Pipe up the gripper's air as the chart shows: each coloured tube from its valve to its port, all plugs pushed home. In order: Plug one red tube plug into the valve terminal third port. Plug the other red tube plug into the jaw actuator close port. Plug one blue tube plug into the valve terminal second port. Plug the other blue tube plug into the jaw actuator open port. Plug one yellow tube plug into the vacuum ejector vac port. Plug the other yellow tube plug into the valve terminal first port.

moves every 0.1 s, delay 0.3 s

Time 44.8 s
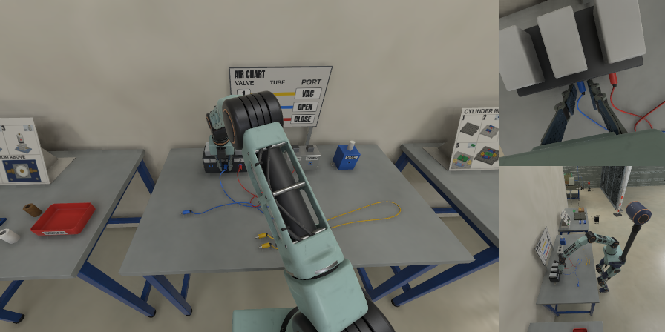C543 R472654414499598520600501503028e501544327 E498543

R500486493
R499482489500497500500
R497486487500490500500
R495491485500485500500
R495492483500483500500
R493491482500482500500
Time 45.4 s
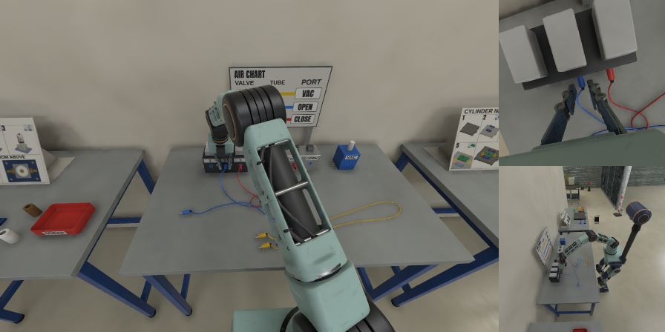C543 R471649412498598520600501504028e501540325 E498543

R492492482500482500500
R491494482500482500500
R490496481500482500500
R489497482500483500500
R488497482500483501500
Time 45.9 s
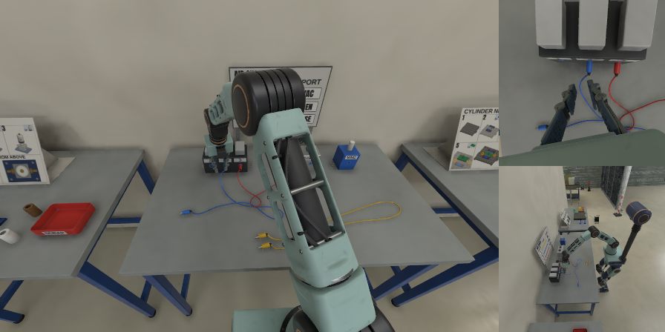C543 R468644403492598519594501535028e507532320 E498543

R488497482500482501500
R489499482500482500500
R488501482500482500500
R487501483500482501500
R487501483500482501500
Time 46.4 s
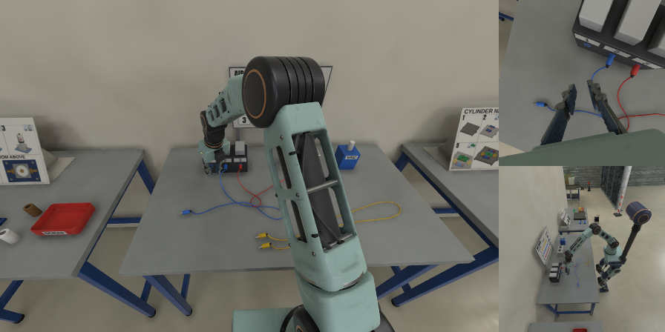C543 R462642393485598516577501564028e511527317 E498543

R487502483500482500500
R488503484499482500500
R487504484499482501500
R487504484500483501500
R487505483500482501500
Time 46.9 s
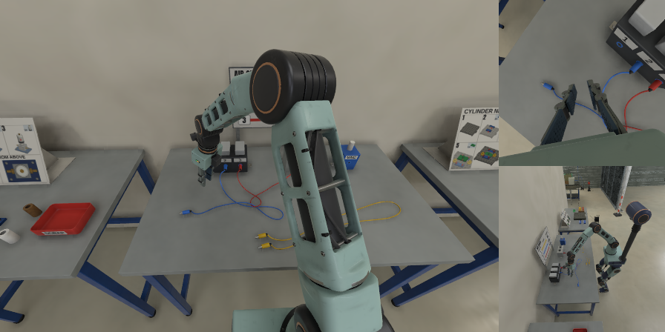C543 R455643383480597511550500587028e514526317 E498543

R488506484500482501500
R489508485500483500500
R489508485500483500500
R487509484499482501500
R489511485499482501500
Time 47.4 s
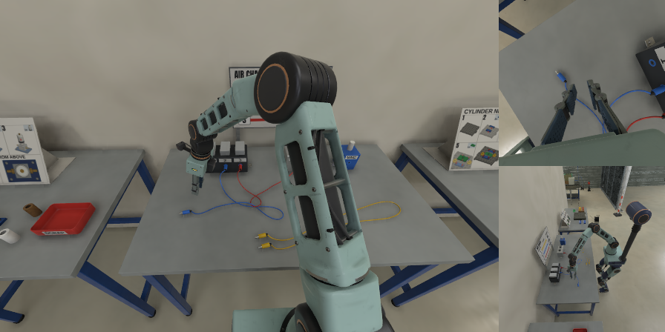C543 R448645374476597503518501598028e516528320 E498543

R489512486500482501500
R490512487500485501500
R493512490500490500500
R495510494500494500500
hold
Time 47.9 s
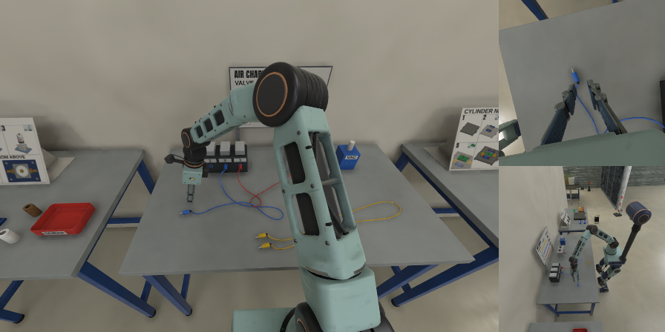C543 R442651366476597495484501599028e515533324 E498543

hold
hold
R499509499
R497518498501499500500
R495521498
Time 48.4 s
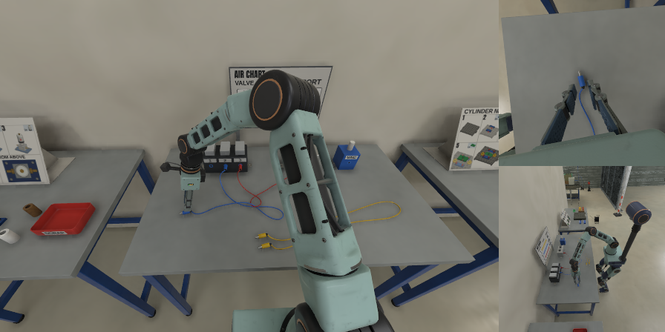C543 R440655363477597492474501596028e514536326 E498543

R495518498
R497513499
R499507500
R500502500
hold
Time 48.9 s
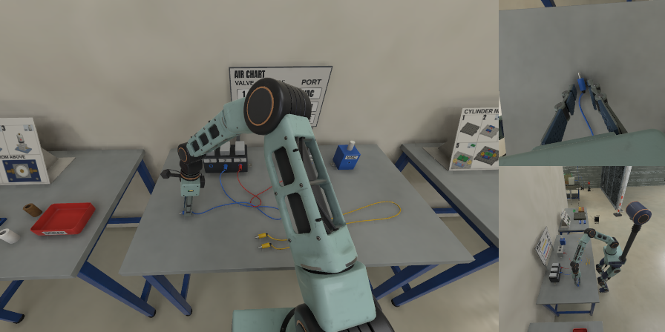C543 R438663362477597493473501596028e511540328 E498543

hold
R500500500500500501490
R500500500500500501490
R500501500500500500474
hold
hold
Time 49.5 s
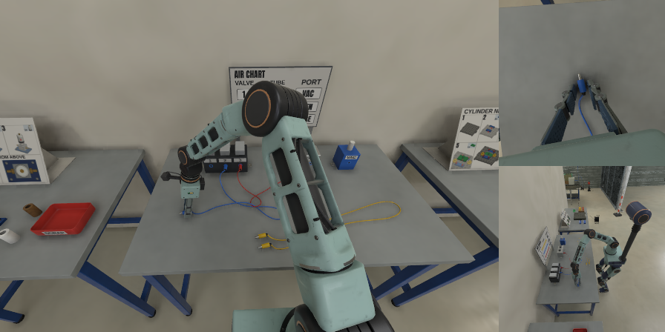C543 R438664362476597493473500596026e511541329 E498543

hold
hold
hold
R499492500
R502483501500501500500
R514477505500507500500
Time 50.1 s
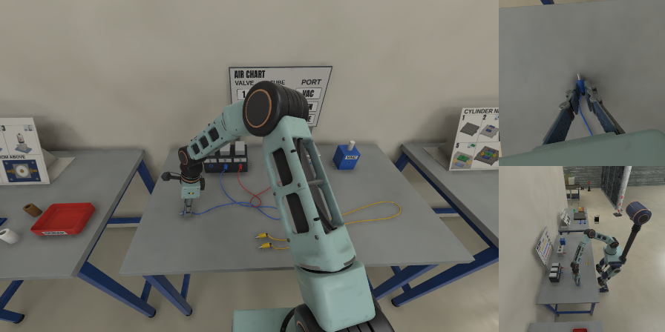C543 R438664362476597493473500596014e511541329 E498543

R527476509499514500500
R538479511499517500500
R545483511500518500500
R547487511500519500500
R547489512499520499500
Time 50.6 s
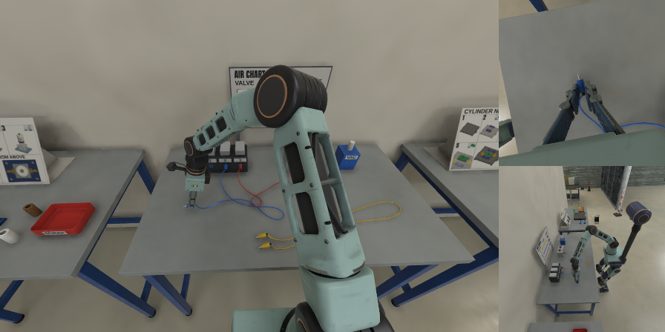C543 R445654365475597496487500599014e516534325 E498543

R548492512499519499500
R549494513500519499500
R549495512500519500500
R550495512500519500500
R550495512500519499500
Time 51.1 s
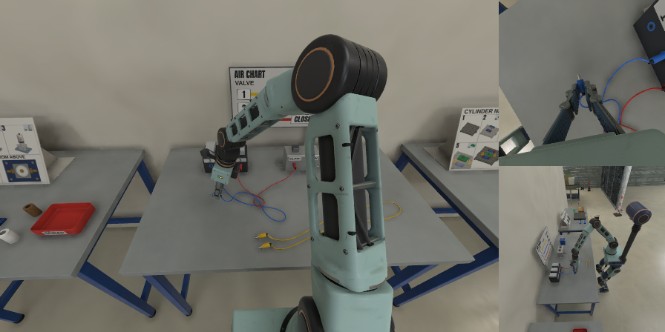C543 R472648371476597505523500597014e529523316 E498543

R550495513499519499500
R549496514499519499500
R550497514500519500500
R549497514501519500500
R548498514500519499500
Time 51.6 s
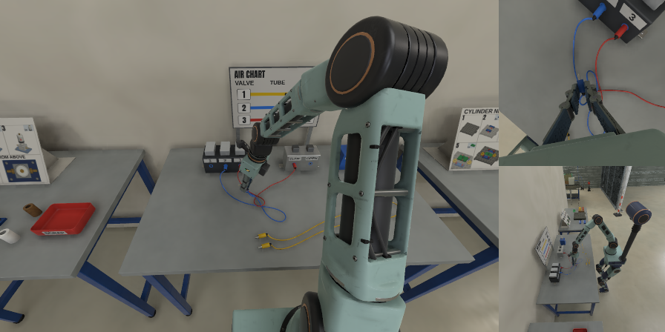C543 R499645378479597513556501583014e538518310 E498543

R547499514500520499500
R547501515500520499500
R549502516500519500500
R550504516500519500500
R550505516501519499500
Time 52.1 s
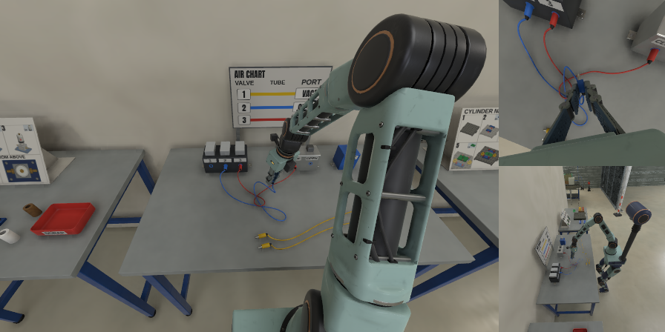C543 R525644385486597520582501557014e544517307 E498543

R549505516500519499500
R547505518500520499500
R545506521500519499500
R543508525501515499500
R540511529501511500500
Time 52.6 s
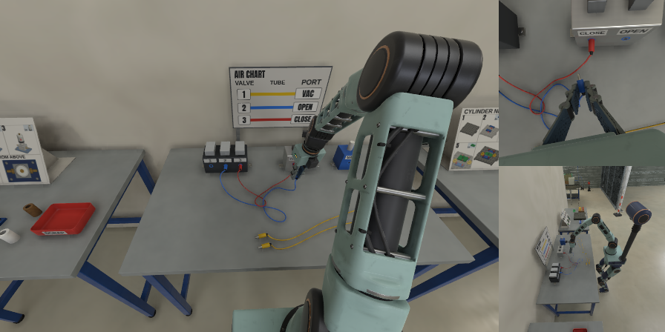C543 R552647394494597523597501524014e549520311 E498543

R529513528501506500500
R515511523
R505506513
R501501505501500499500
hold
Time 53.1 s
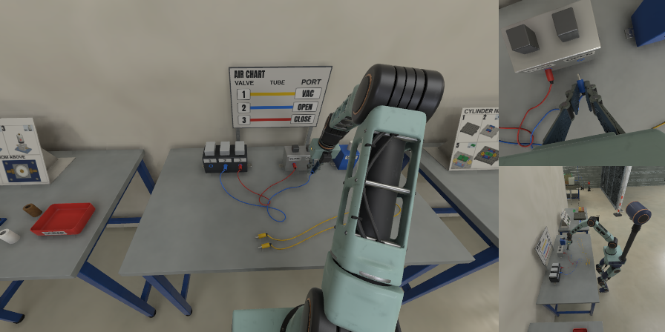C543 R572652408498597524600501503014e554532321 E498543

hold
hold
R501501501
R502501503
R503502504
R503501504
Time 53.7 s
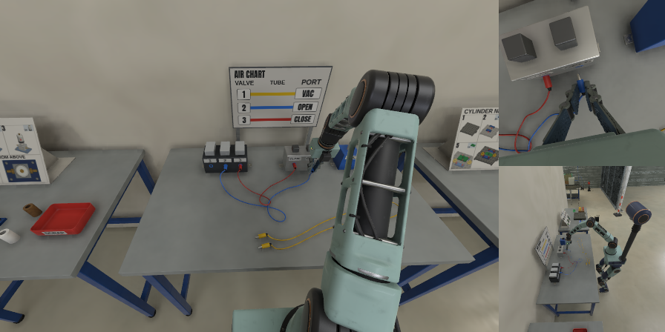C543 R573653411499597525600500503014e555534323 E498543

R503501503
R503501503
R502501504
R500500505
R500500506
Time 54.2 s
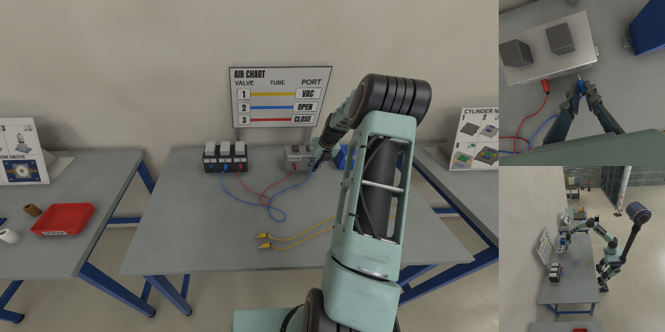C543 R574654412499597525600500503014e556536325 E498543

R500500506
R500500505
R500500506
R501501508
R501501508
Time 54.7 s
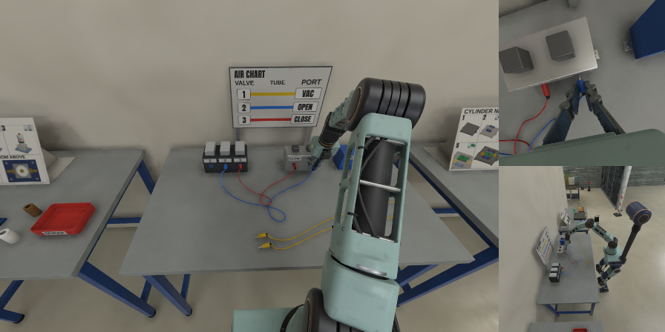C543 R574654415499597524600500503014e556538326 E498543

R501501508
R500500509501501500500
R500500511
R500500513
R500501513
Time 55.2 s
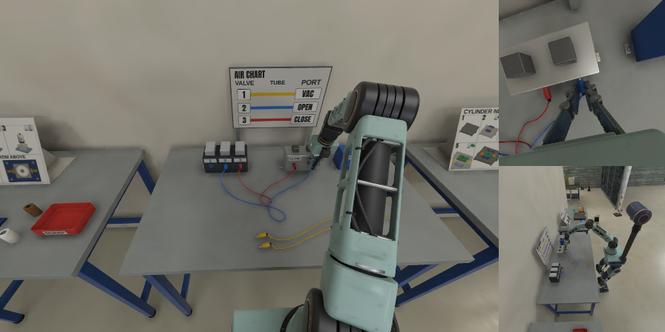C543 R574654417499597524600501503014e556540328 E498543

R500501501500500500500
R500501501502500500500
hold
hold
hold
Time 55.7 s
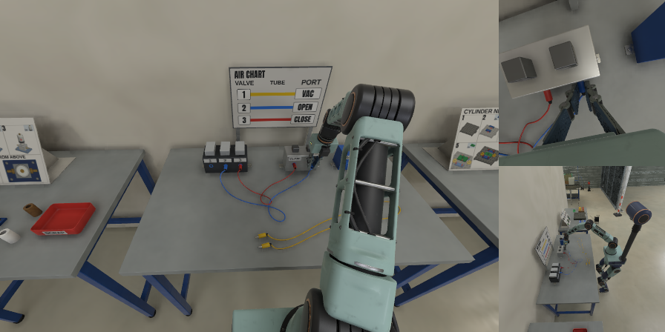C543 R574654418499597523600501502014e555541329 E498543

hold
R501500500501500500500
R501500499
hold
hold
R501500499500500500515
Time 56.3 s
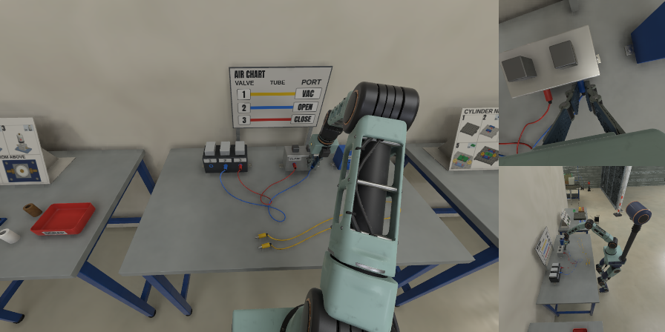C543 R574654418498597525600501503014e556540328 E498543

R501500499500500500514
hold
R499500500
R499495498
R500486493
R498482487500497500500
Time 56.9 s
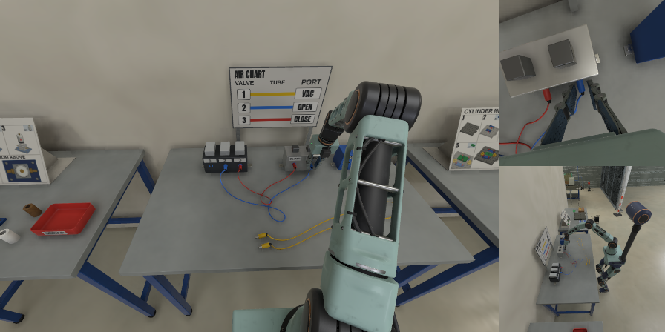C543 R574654417498597525600501503028e556540327 E498543

R494486481500491500500
R489490476500485500500
R486492472501482500500
R484493470501482500500
R482494471500482501500
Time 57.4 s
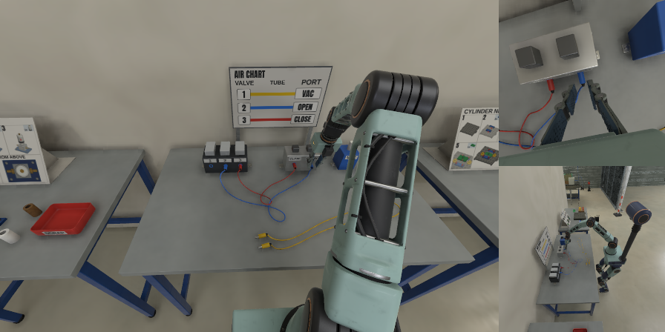C543 R573648412497597525600501509028e556533322 E498543

R482495472500482501500
R482496473500482501500
R481497472500482501500
R480499472500482501500
R479500472500482501500
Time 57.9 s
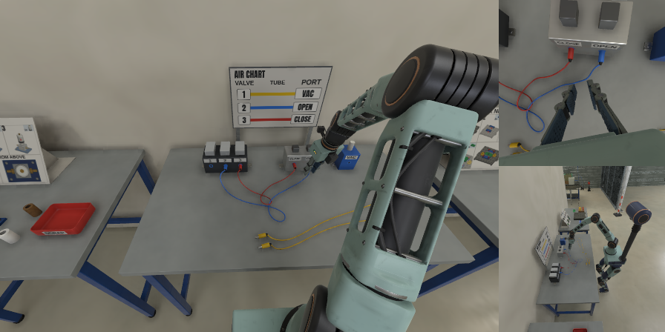C543 R564644397489596525591500541028e560523310 E498543

R479499472500482501500
R479499473500482501500
R479500474500481501500
R480502474499482501500
R480503474499482501500
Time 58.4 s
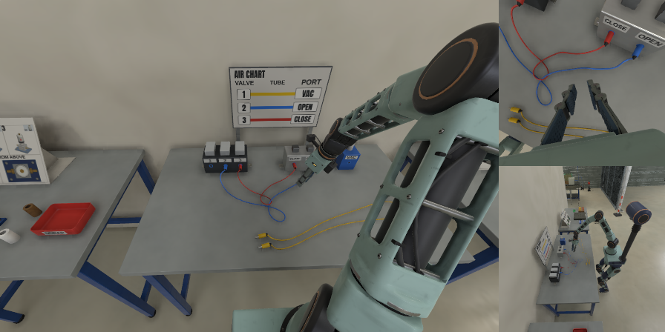C543 R553643381480596521572500570028e563518301 E498543

R479503473500482501500
R480503473500482501500
R480504474500482501500
R479506475500482501500
R479507474499482502500
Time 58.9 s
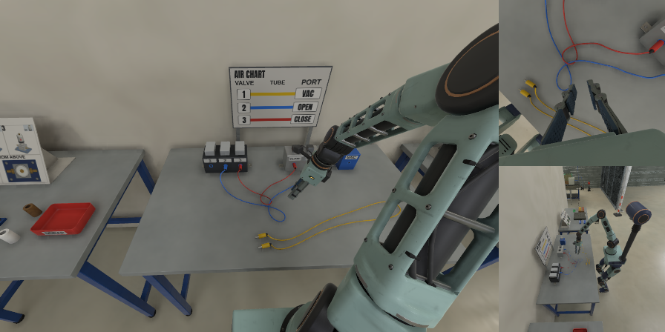C543 R542644367473596513544500590028e564515295 E498543

R479506473499481502500
R480507475500482501500
R479509475500482501500
R480510476500482501500
R481512476499482501500
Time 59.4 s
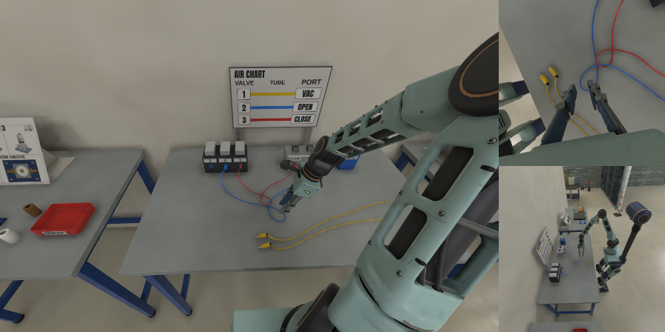C543 R531647353469595503510501599028e565515293 E498543

R483513478499485501500
R488513483500491501500
R493509488500496500500
R497504495
hold
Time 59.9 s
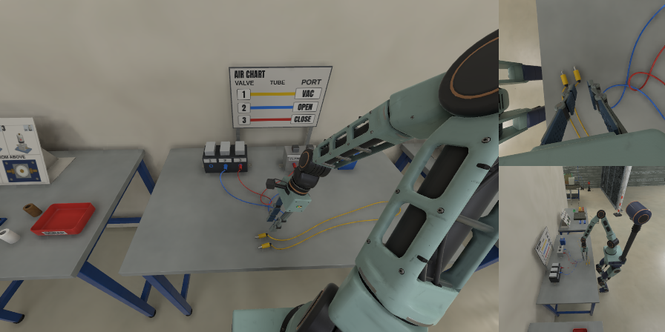C543 R520653340468595492478501598028e566517297 E498543

hold
hold
R495507501500499501500
R491514503
R491518502
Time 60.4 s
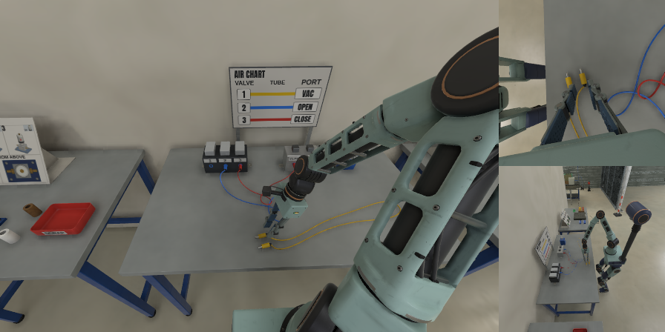C543 R518655337469595491474501597028e566518299 E498543

R493518499
R495513498
R498506499
hold
R500500500
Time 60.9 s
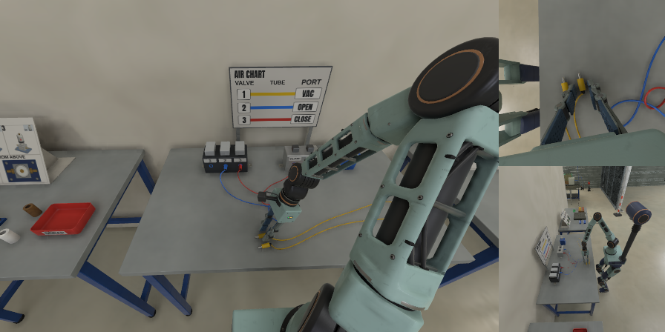C543 R514663337468594490474501596028e566523306 E498543

R500500501500500500472
hold
R500500500
hold
hold
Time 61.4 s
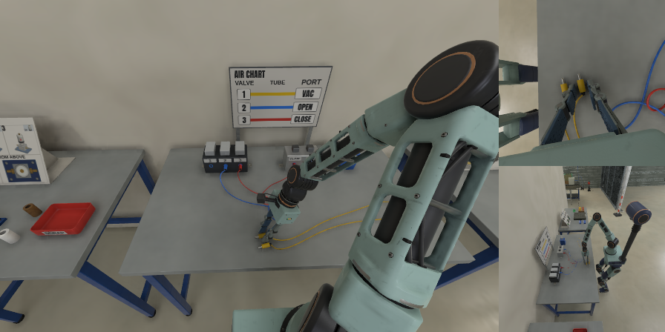C543 R514664337468594490474501596023e566524307 E498543

hold
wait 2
R500492500
R501483501500501500500
R510478506500507500500
R521477513500513500500
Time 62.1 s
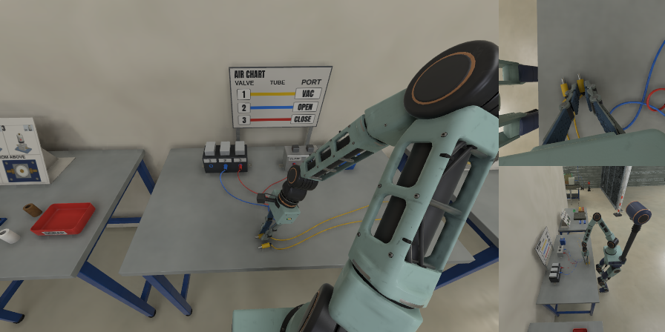C543 R514664337468594490474501596014e566524307 E498543

R531479518500517501500
R536482521500518501500
R538486522500519500500
R539490522500519500500
R538492522500519500500
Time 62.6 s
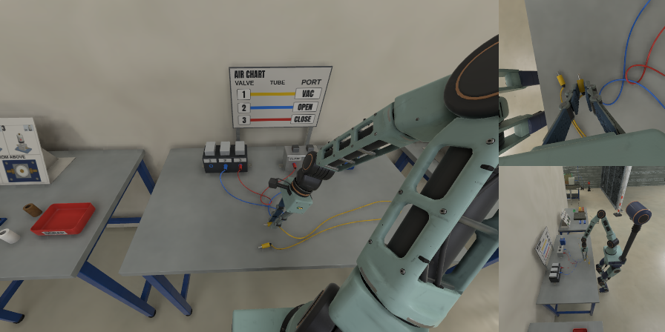C543 R524652343466594498494500600014e567517296 E498543

R539492522500519500500
R538494522500519499500
R538495522500519499500
R540496523500519500500
R541496524500519500500
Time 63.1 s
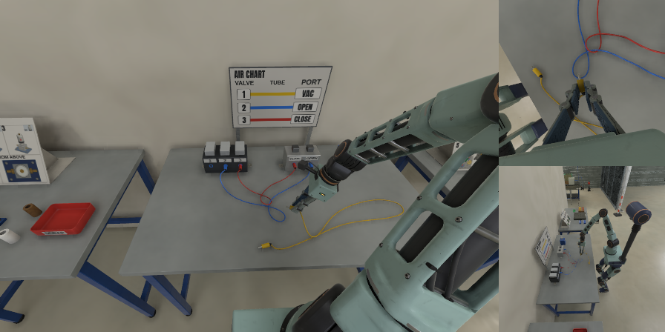C543 R545646355467594510530500596014e571516289 E498543

R540497524500519499500
R538499524500519499500
R539500524501519499500
R540500524501519499500
R540500523500519500500
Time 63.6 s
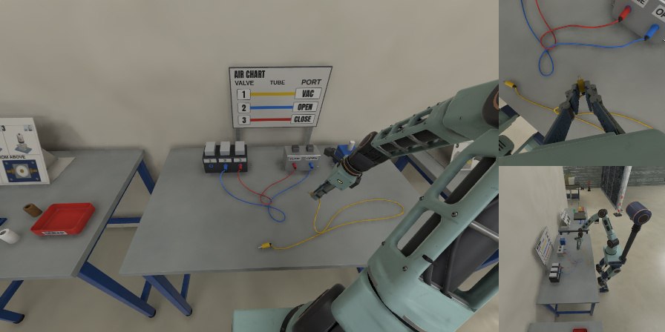C543 R567645368473594520561501579014e575518290 E498543

R540501524500520500500
R538502524501519499500
R538502525501519499500
R537503526500519499500
R537504528500519499500
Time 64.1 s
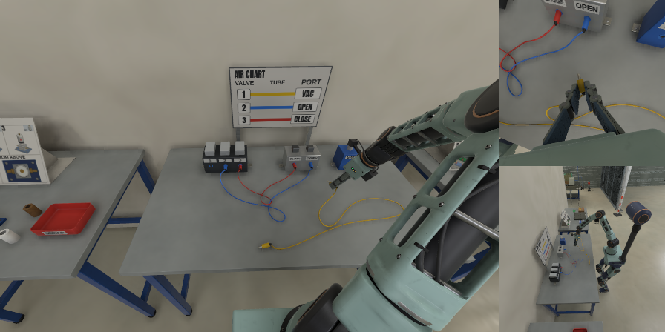C543 R589645381482594528586502552014e578523296 E498543

R535505530501519499500
R534506531501519499500
R532508533500516499500
R530510536500513499500
R520513532501507499500
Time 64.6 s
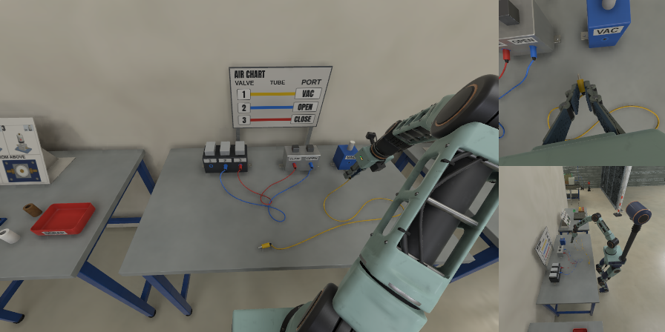C543 R609647396493594532598501518014e580532306 E498543

R510512525
R504507514
R501502505
hold
hold
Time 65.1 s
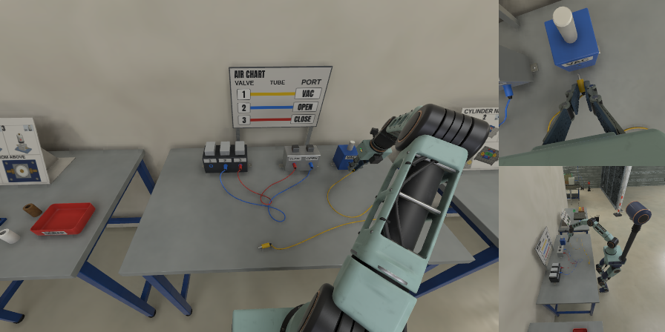C543 R620653412498594533600501503014e581548319 E498543

R500500500
R502500502499501500500
R503500503
R503500504499500501500
R502500504
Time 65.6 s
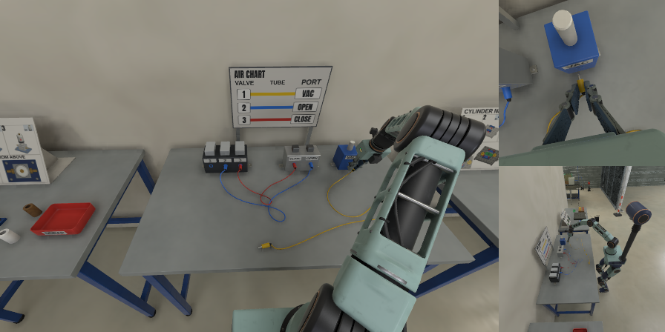C543 R620653412499594533600500503014e581548320 E498543

R502500504
R501500505
R501499506
R500500506
R500501505
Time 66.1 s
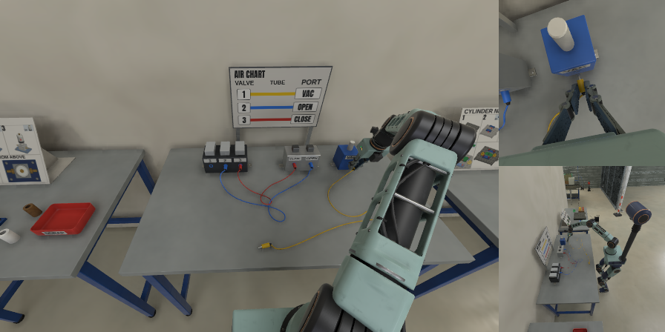C543 R622653414498595532600501502014e582552322 E498543

R500500506
R501499507
R501499508
R501499508
R501499508501501499500
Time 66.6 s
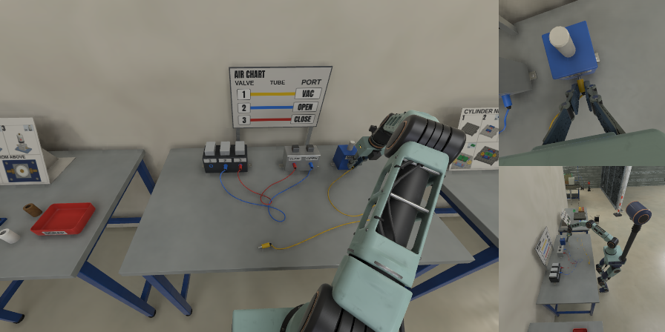C543 R622653417498595532600502503014e581555324 E498543

R501499510
R501499512
R501499513
R500499514
R500501501500500500500
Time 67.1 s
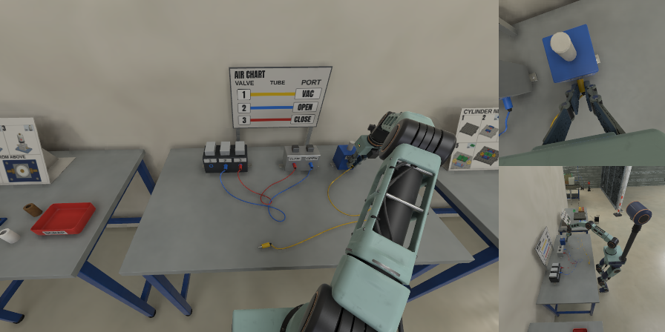C543 R622653419498595530600502502014e581558326 E498543

R501499500502500500500
hold
R500499501
hold
hold
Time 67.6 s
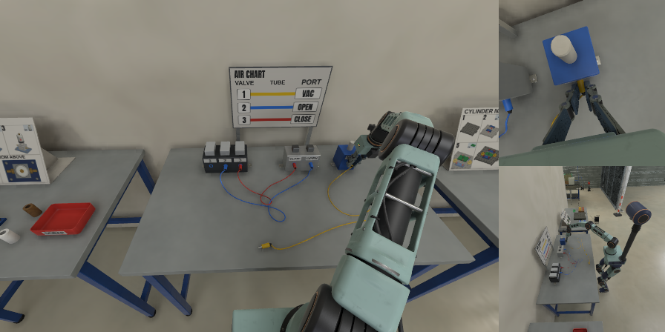C543 R622653419498595531600502502014e581558326 E498543

R501498500501500499500
R501498499
hold
R501498499501500500500
hold
hold
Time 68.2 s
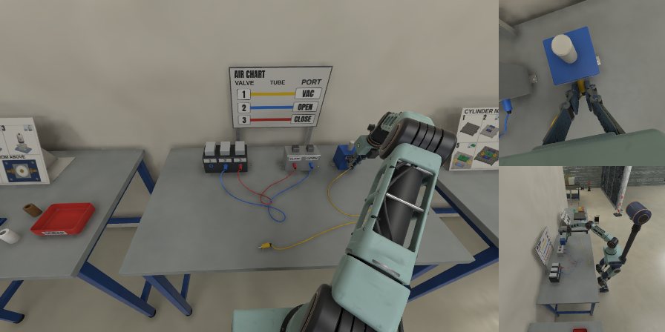C543 R622653419498595531600501502014e581557325 E498543

R500500500
hold
hold
hold
R500500499500500500514
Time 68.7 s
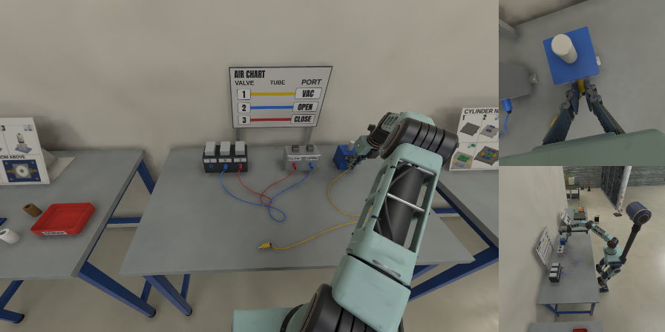C543 R622653419498595532600501502014e581557325 E498543

hold
hold
hold
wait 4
R500499500
R500491496
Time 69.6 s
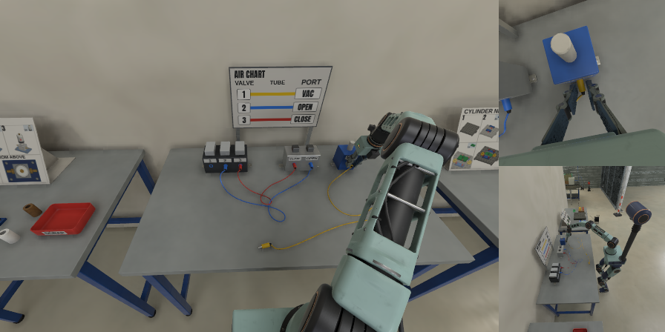C543 R622653419498595532600501502027e581557325 E498543

R501482491
R493480482500495500500
R483485474500488500500
R475489470500484500500
R470491468499483500500
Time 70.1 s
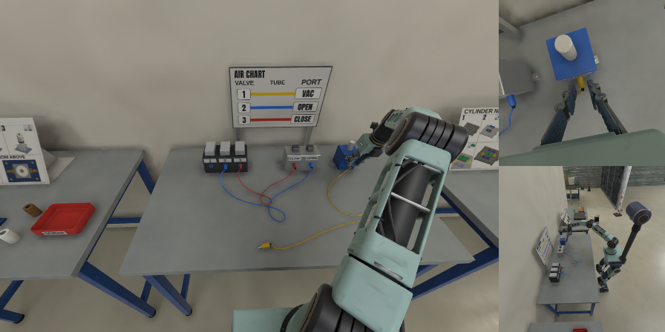C543 R622648416498595532600501503028e581553323 E498543

R467493467499482501500
R466495466500481501500
R467497467500481501500
R466498468499482501500
R465498468499481501500
